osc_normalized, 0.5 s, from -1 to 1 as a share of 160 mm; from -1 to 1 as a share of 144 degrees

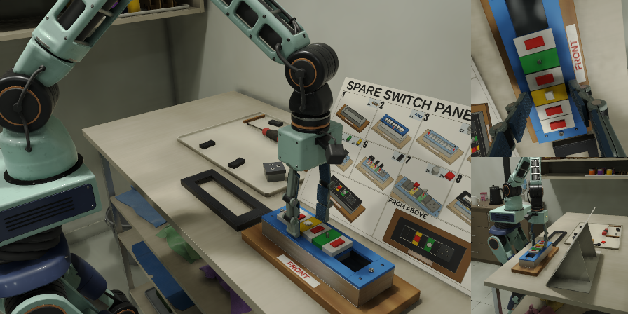R 395 -374 89, 0 1 -100, -100 0 0, 59. Base. Camera -73 -866 545, 49 76 -44, 82 -56 -6

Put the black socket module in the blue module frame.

[0.007, 0.123, 0.176, 0.000, 0.000, -0.007, 0.15, 0.000, 0.000, 0.000]
